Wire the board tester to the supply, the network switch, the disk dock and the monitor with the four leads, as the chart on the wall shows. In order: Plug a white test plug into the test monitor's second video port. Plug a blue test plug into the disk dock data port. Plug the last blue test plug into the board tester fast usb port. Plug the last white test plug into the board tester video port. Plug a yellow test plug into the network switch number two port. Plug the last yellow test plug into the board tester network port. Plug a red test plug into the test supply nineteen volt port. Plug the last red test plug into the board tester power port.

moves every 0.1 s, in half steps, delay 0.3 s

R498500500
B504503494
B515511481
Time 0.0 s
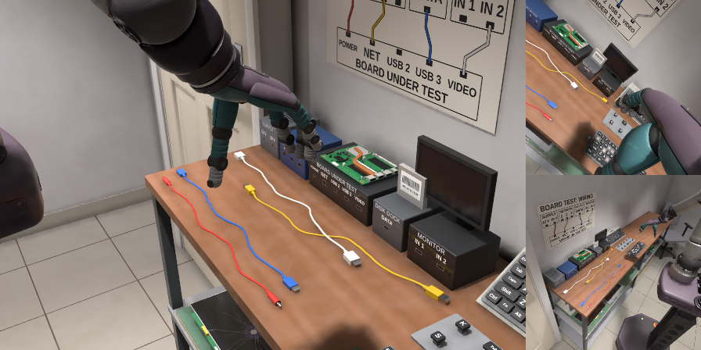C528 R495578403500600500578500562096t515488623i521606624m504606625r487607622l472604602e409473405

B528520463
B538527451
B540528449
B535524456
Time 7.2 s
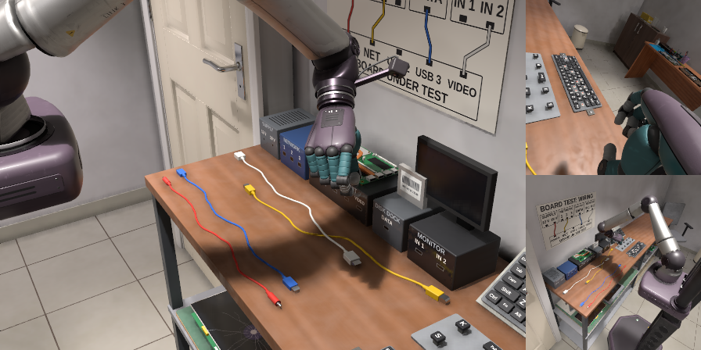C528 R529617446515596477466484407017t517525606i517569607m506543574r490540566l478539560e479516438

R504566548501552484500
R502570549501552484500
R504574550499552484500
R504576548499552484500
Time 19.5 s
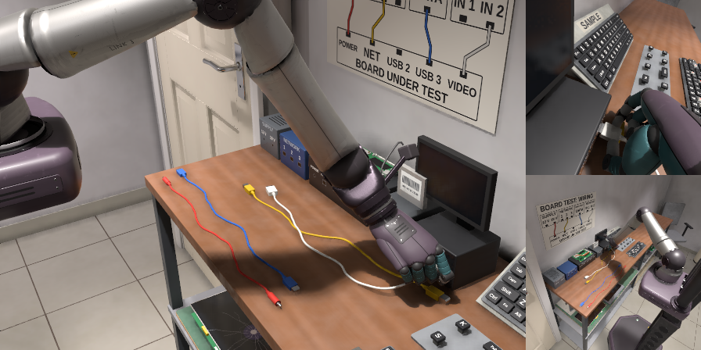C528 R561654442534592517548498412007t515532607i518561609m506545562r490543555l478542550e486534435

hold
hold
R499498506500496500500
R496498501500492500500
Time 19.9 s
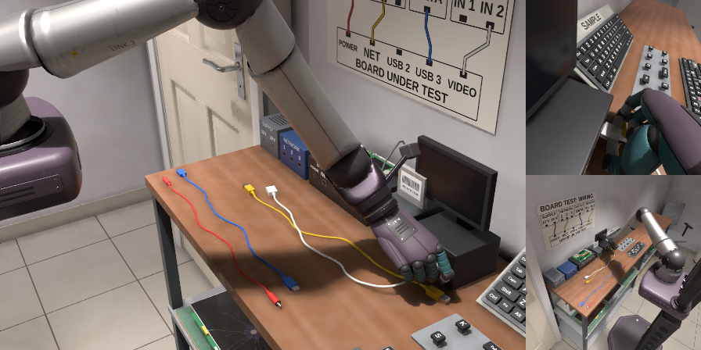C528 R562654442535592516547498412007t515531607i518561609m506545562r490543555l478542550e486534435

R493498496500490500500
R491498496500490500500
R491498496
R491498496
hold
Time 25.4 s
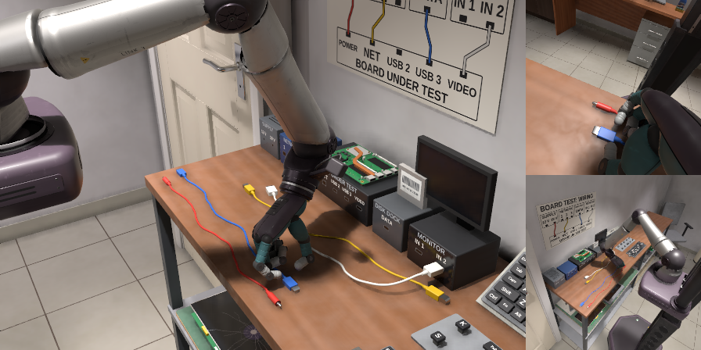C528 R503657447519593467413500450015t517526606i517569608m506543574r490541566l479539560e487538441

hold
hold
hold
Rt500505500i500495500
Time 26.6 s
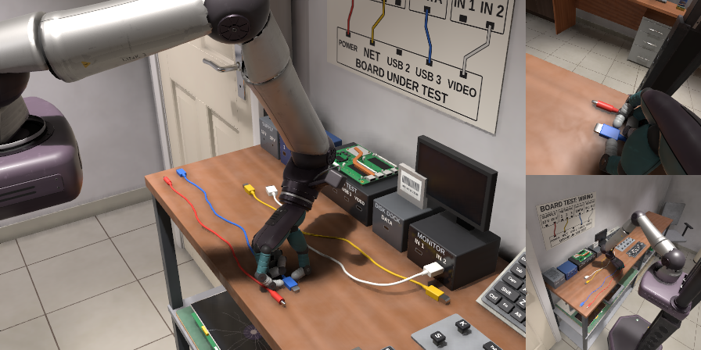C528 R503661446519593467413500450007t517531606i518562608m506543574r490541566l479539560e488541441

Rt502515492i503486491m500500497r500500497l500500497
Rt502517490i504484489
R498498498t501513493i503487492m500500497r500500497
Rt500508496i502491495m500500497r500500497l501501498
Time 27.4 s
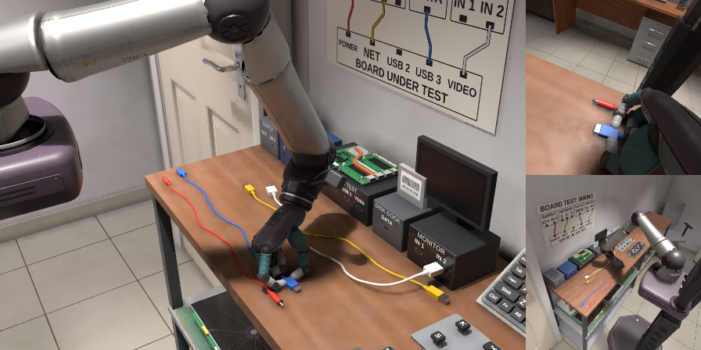C528 R503661446519593467413500450003t518533606i520560608m506543569r490541562l479540556e488541441

hold
R500496500m500500497r500501498l500501498
R502484502500496500500
R505470505500490500500m500501498r500501498
R513460509500480500500
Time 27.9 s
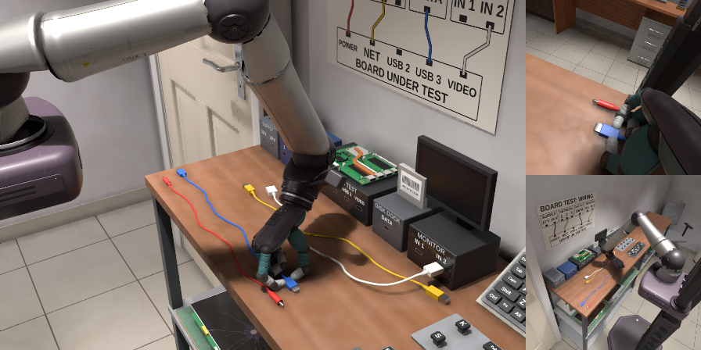C528 R503660446519593467413500450004t518533606i519560608m506544565r490541558l479540553e488541441

R520458512500470500500
R527456516500462500500
R532456521500454502500
R536458524498450502500
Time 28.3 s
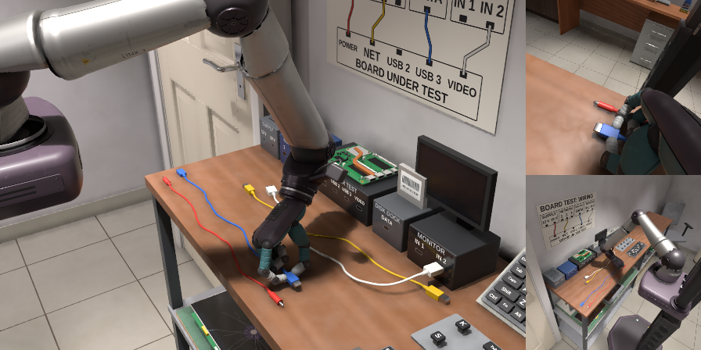C528 R504657447520593468415500447004t518533606i519560608m506544563r490542556l478541552e487538442

R536462526498448502500
R538468524498446500500
R538472524500446500500
R538474524500446500500
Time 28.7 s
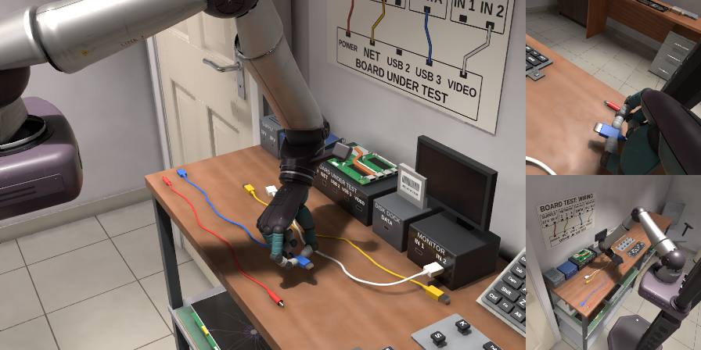C528 R509651450526593473429499430004t518533606i519560608m506544563r490542556l478541551e485532445

R538476522498446500500
R536480524498446500500
R536484524498446500500
R534488521498446500500
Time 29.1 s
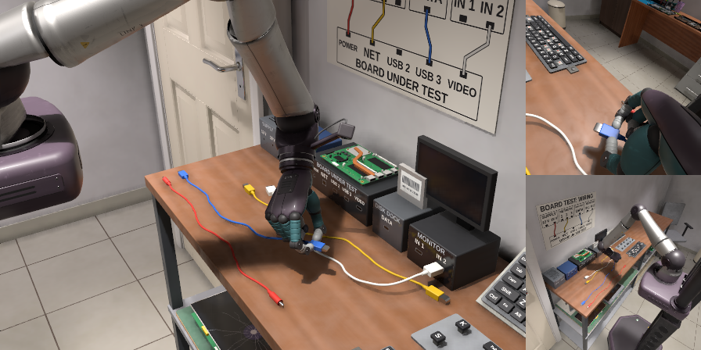C528 R515647454532593481451499413004t518533606i519560608m506544563r490542556l478541551e484528448

R535492519498446500500
R535498519500446500500
R536504522500446500500
R538512522500446500500
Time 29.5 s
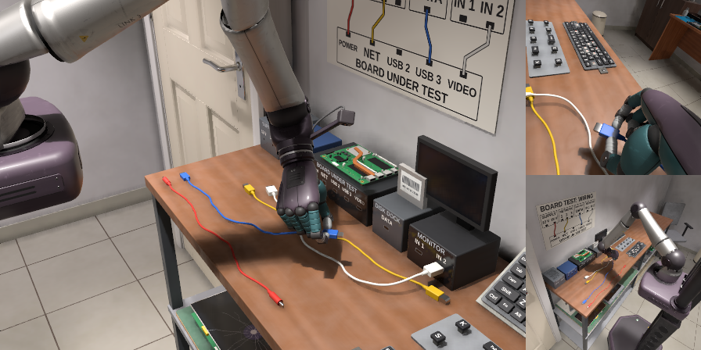C528 R521644458536593489478498403004t518533606i519560608m506544563r490542556l478541551e482524450

R538518522498446500500t500508495i501490494m500501500r499501499l500501499
R540522525498446500500t500507496i501491495
R540526525498448500500t500509495i502489494
R540528525498452498500t501512493i503487492
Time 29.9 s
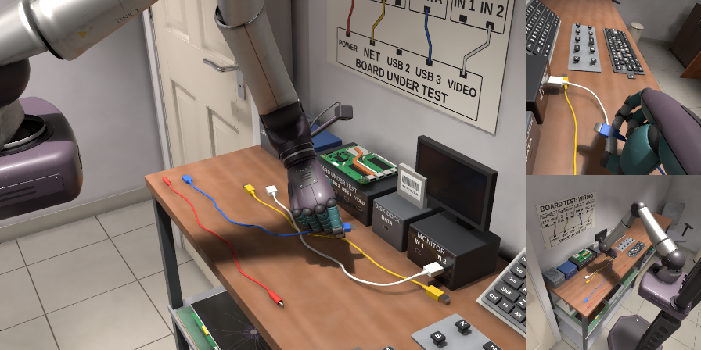C528 R527644462537593500506497400004t518533606i519560608m506544563r490542556l478541551e481523451

R538530524500458498500t501514492i503485490
R536528522500468498500t501516491i503483489
R533526519500476500500t501517490i501481488
R526522513i502482488
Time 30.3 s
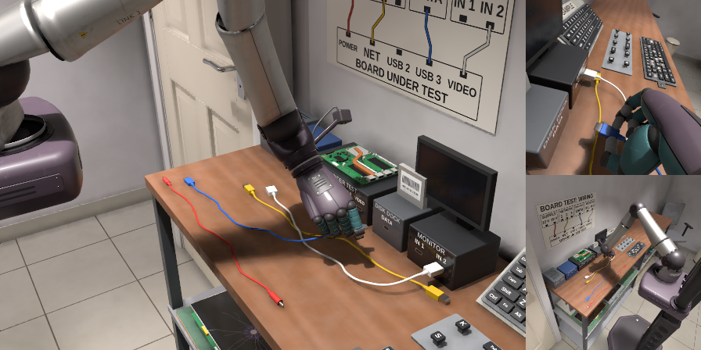C528 R533648466536593509533496406004t518533606i519560608m506545563r489543555l478542551e482524452

R518518510500492500500t502512493i502485491m500500499
R511512504t501508496i501489494r500501499l500500499
Rt500507496i502491495
hold
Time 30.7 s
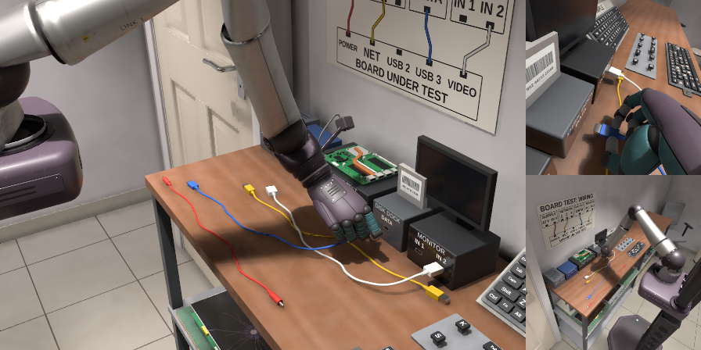C528 R539653469535593514546496412004t518533606i519560608m506545563r489543555l478542551e483528453

Rr500500501l501500501
hold
hold
R505496503502498500500
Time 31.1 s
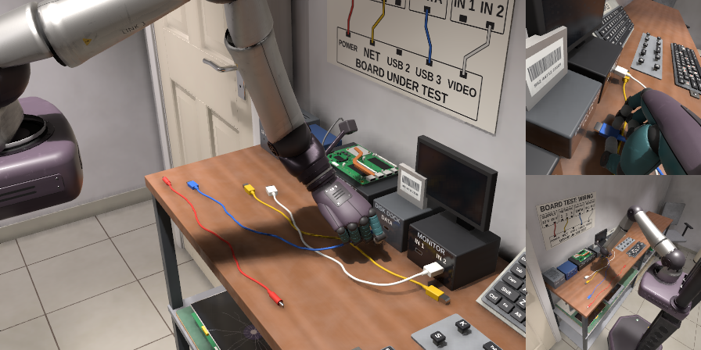C528 R540654470534593514548496412004t518533606i518560608m506545562r490544555l478542550e484530453

R509494506504498503500
R511492506
hold
hold
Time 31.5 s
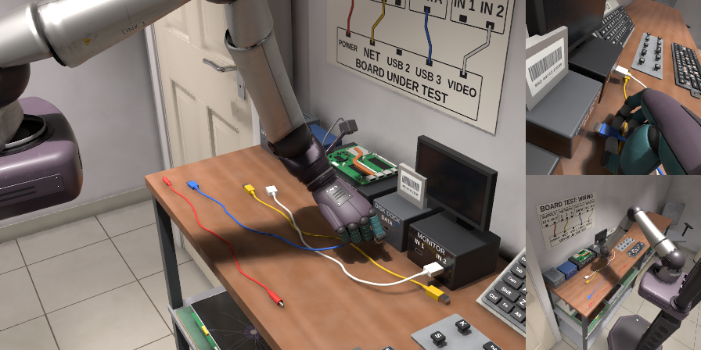C528 R541654470534593515548496412004t518533606i518560608m506545562r490543556l478542551e484530453

hold
hold
R500498498502500500500
R502498500502502502500
R504498501
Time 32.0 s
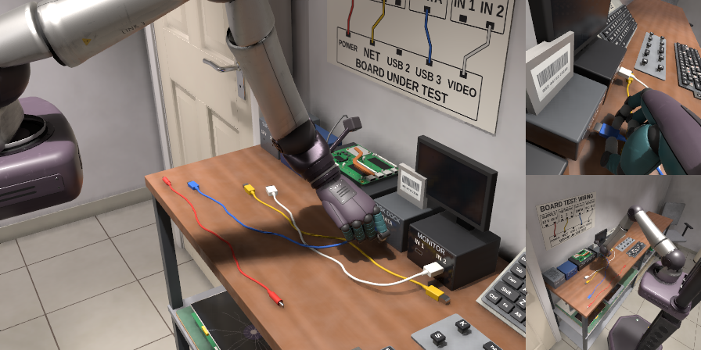C528 R542654471533593516549498413004t518533606i518560608m506545562r490543556l478542551e484530453

R506498501
R506498501
hold
hold
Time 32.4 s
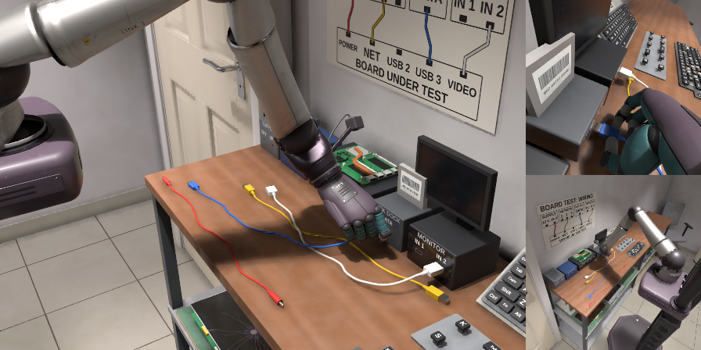C528 R543653471532593517548499412004t518533606i518560608m506545562r490543556l478542551e484530452

R502498500
R504498503
R507498506500502498500
R509498508500504498500t501508495i502489493m500500501
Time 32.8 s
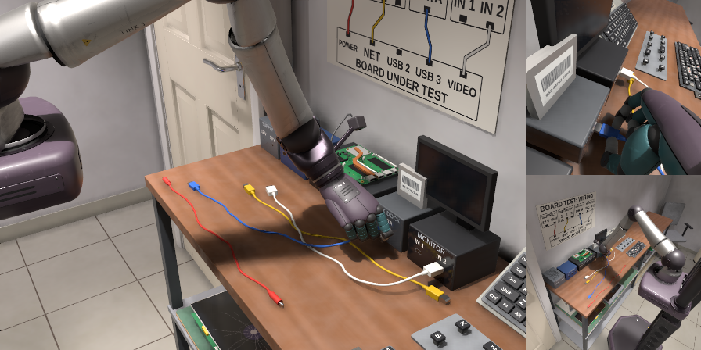C528 R543653471532593516548499412004t518533606i518560608m506545562r490543556l478542551e484530452

R510498512t501510494i502487492
R511498515500506500500t502512493i503485491
R513496515t503514492i504483489
Rt503516490i504482487
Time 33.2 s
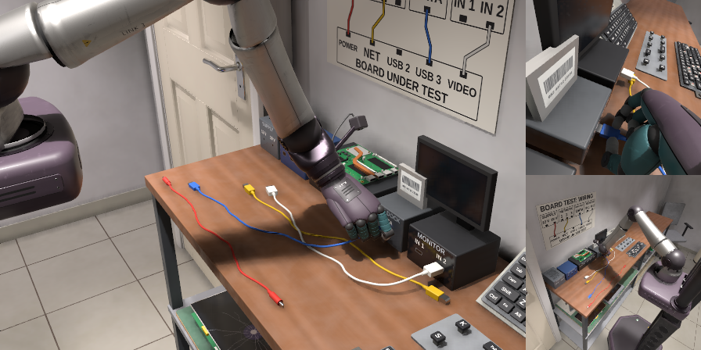C528 R544654472533593516547499412004t517533606i518560608m506545562r490543556l478542551e484530453

R508496512502502500500t503518489i504480486
Ri505480486
hold
hold
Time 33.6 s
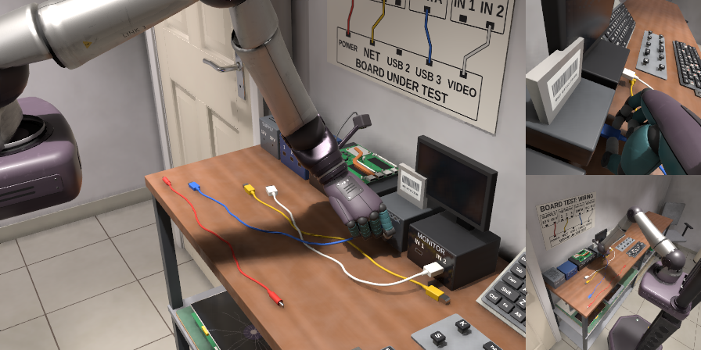C528 R545654473533593515544499410004t517533606i518560608m506545563r490543556l478542551e484532453

R503498507
hold
hold
R499496504500496500500
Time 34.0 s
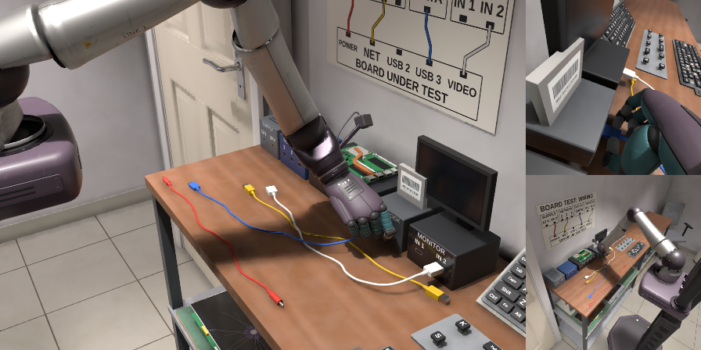C528 R545653473533593515544500410004t516534606i518560608m506545563r490543556l478542551e484532453

R498496502500494500500
R495496497500490500500
R493496494
R493498494500494500500
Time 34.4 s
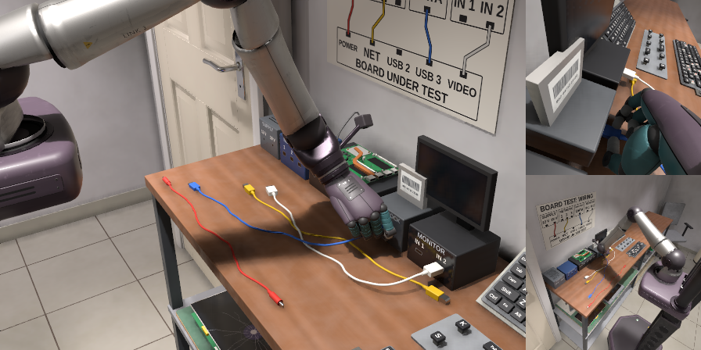C528 R546654473533593516544500410003t516534605i518560608m506545563r490543556l478542551e485532453

R493498496
hold
hold
hold
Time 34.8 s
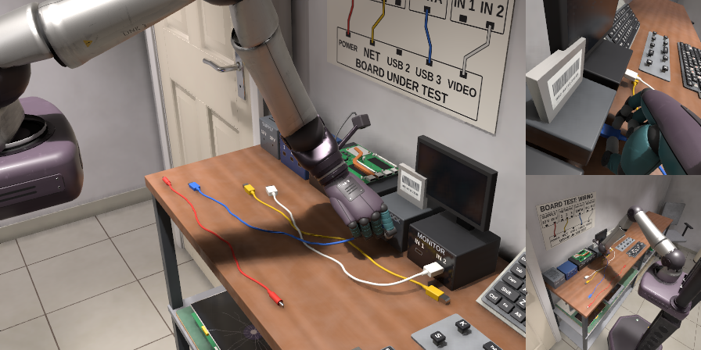C528 R545653473532593517548500412004t517534606i518560608m506545563r490543556l478542551e484531453

hold
R498498498t502516491i504483489
Rt501507497i502492496
R492486498500498498500t500499500i500501500
R482472500500496498500t500497501i500503500
R461458510500490498500t500495501i499505500
R438452524500484500500t499494500i499507499m500499504r500498503l501498502
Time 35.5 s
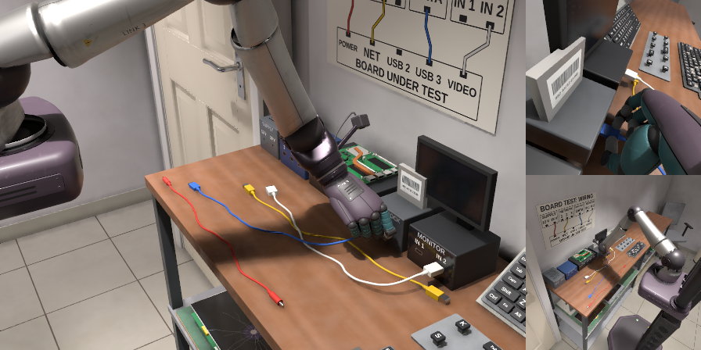C528 R545653473532593517548500412004t518534606i518559608m506545563r490543556l478542551e484530452

R416460542500476500500m500498507r500499503l500499502e476446507
R399472557500468500500i499503500m500498507r500498506l500499504e478458516
R386486566500460500500m500499507r500499504l500499503e481468521
R382492568500456500500i500499500m500500505l501497504
